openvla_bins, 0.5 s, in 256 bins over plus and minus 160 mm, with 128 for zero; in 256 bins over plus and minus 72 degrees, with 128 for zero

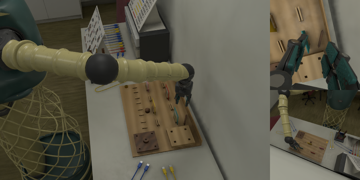R 260 54 1457, 9 60 80, 93 24 -28, 40. Base. Camera 2068, -5 -72 -70

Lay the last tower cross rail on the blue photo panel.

146 168 149 129 125 124 92 128 128 128
